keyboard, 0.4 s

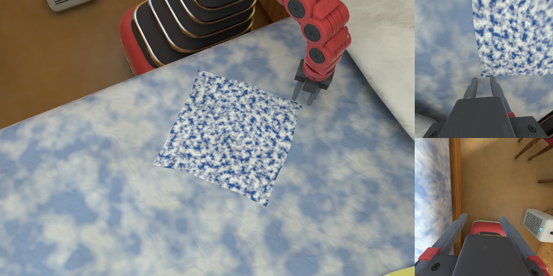R -587 837 712, 0 100 0, -43 0 90, 80. L 268 959 528, -1 100 0, -94 -1 35, 29. Camera 1617, 2 92 40, 100 -2 0

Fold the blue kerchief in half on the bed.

L> f2
